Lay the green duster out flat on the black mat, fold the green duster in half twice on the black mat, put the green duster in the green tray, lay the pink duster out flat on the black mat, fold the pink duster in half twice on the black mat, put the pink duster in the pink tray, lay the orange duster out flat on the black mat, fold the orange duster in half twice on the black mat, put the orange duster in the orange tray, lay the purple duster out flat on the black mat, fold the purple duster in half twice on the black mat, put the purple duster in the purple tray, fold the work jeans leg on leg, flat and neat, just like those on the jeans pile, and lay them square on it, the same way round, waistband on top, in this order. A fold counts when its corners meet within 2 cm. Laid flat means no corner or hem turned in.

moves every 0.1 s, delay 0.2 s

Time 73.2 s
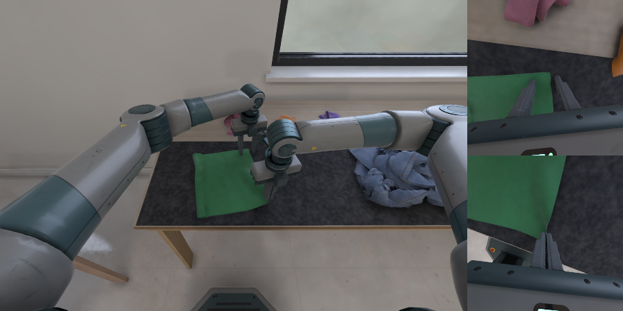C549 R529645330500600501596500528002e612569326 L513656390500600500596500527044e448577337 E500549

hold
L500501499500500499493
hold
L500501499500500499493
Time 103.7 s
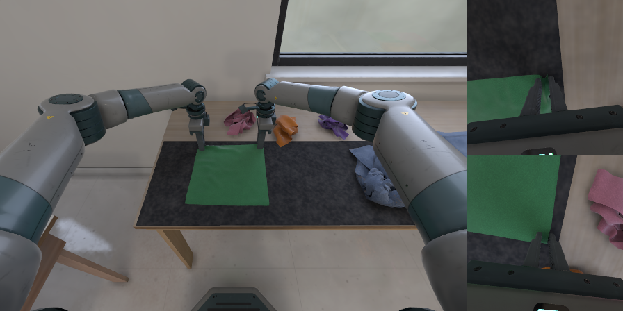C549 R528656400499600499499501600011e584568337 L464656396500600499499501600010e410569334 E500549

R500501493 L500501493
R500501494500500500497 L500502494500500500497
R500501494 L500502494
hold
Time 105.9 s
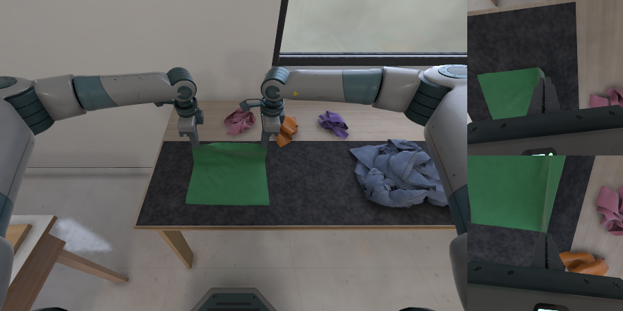C549 R528633377499599511500489599002e605550331 L463633375500599511499489599002e389554326 E500549

R499494458504500500500 L496494458504501500500
R498497458504500500500 L497497458504501500500
R499501458504501500500 L497502458504500500500
R500505459504501500500e506503497 L498507458504500500500
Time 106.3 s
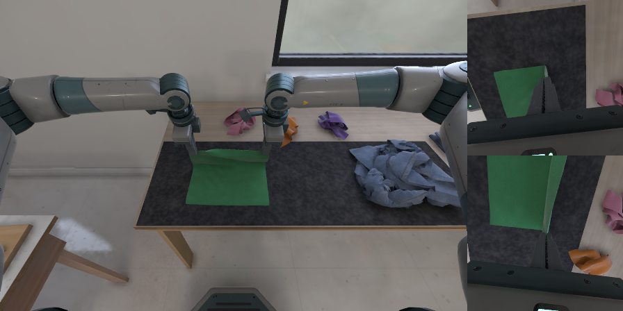C549 R528630364499599516500484599002e609549329 L463630362500599516500484599002e383553323 E500549

R500512459504500500500 L498512459504500500500
R500517460504500500500 L499516460504500500500
R499521461504500500500 L498520462504500500500
R499524464504500500500 L498524465504500500500
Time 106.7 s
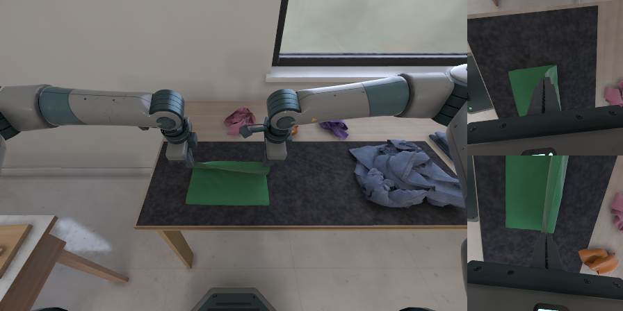C549 R528632351499598521500479598002e611551329 L462632350500598521500479598002e380556321 E500549

R500528467504500500500 L497528468504500500500
R500531469504500501500e497527500 L498530471504501500500e500524497
R500533474504500501500 L498532475504501500500
R500533478504500500500 L499533479504501501500
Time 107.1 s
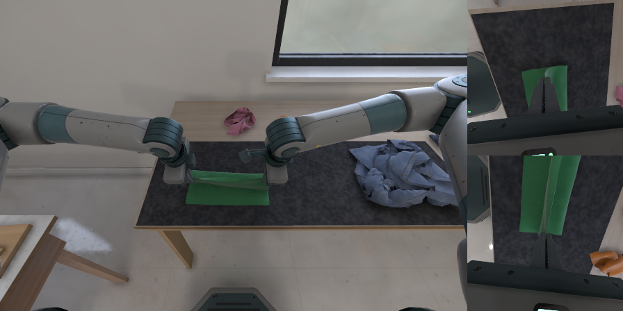C549 R527640341499597525500475597002e610558329 L461640339500597525500475597002e378563319 E500549

R499528484504501500500 L499528484504500500500
R499522488 L500522488
R499513493 L499513493502500500500
hold
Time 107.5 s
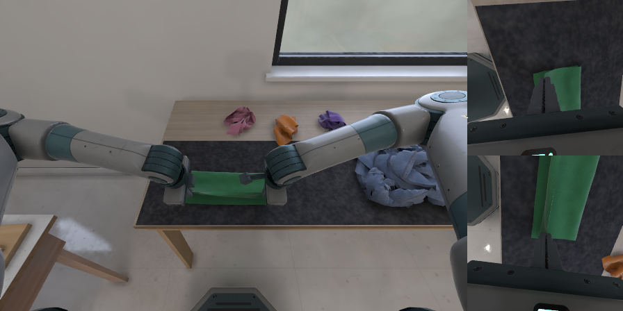C549 R527649334499596529501471596002e608566329 L461649333500596530501470596002e379570318 E500549

hold
R500500499
hold
hold
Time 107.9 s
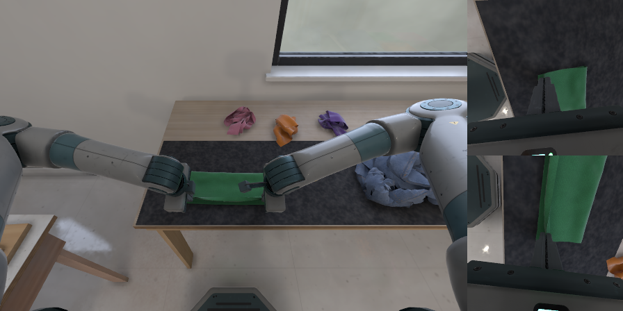C549 R527652333499595530501470595002e608568329 L461652332500595530501470595002e379572318 E500549

R500499499500500500518 L500499499500500500518
hold
hold
hold
hold
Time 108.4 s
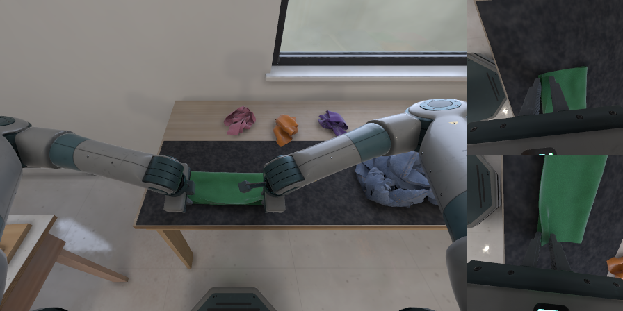C549 R527652333499595530501470595020e608568329 L461652332500595530501470595020e379572318 E500549

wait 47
R500501496496500500500 L501500496496500500500
R500503492491500500500 L500501492491500500500
R501503486485500500500 L500502487485500500500
R501502480481500500500e504491499 L500502482481500500500
R501497477480500500500 L500499478479500500500
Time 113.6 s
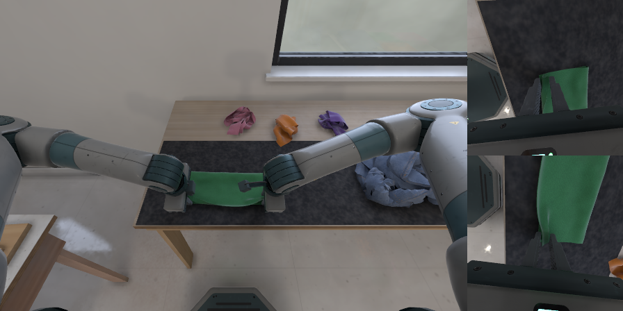C549 R527653332499597525501475597020e608567329 L461652331500597525501475597020e379571318 E500549

R501492477481500500500 L500493477481500500500
R503483483486500500500 L498483483486500500500
R506475491 L495475490
R508470498 L492470498
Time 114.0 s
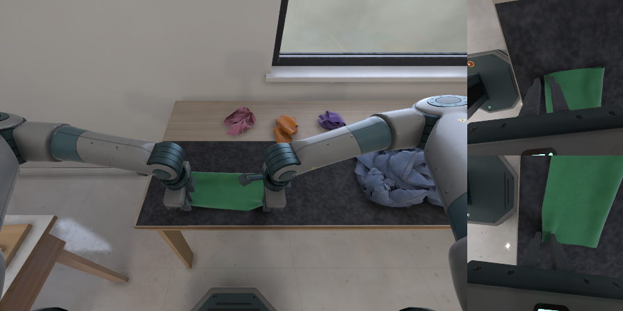C549 R527653325500600505501495600020e609564328 L461652324500600505501495600020e378568318 E500549

R510469503 L489470503
R510471510 L488472510e488478494
R510474515 L488475517
R509478521 L489478522
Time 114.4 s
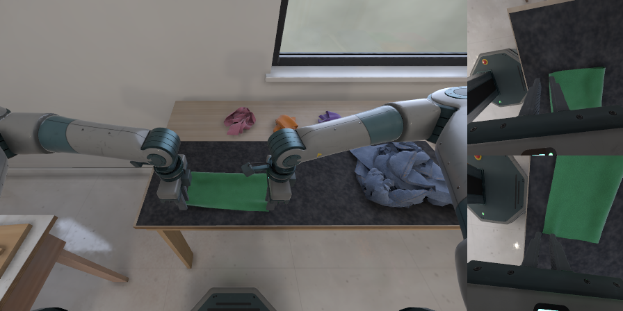C549 R530644325500600500501500600020e613558327 L458644324500600500501500600020e375562317 E500549

R509482524 L490481524
R508487522 L492485522
R507490517 L494489517
R504494511
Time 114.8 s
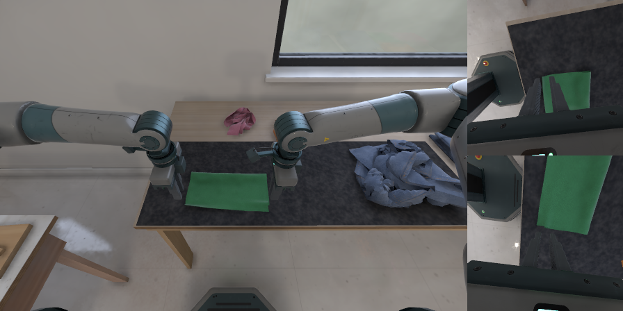C549 R533638332500600500501500600020e616554326 L455637331500600500501500600020e373557315 E500549

hold
hold
L500499500
hold
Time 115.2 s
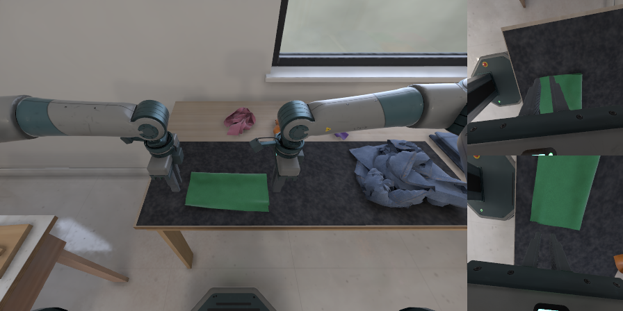C549 R534636335500600500501500600020e617553325 L453636334500600500501500600020e372556315 E500549

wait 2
R495503502500500500488e494500504 L507502503500500500488
R489508505 L513506508
R482515509 L521512513
R478521511 L526517517
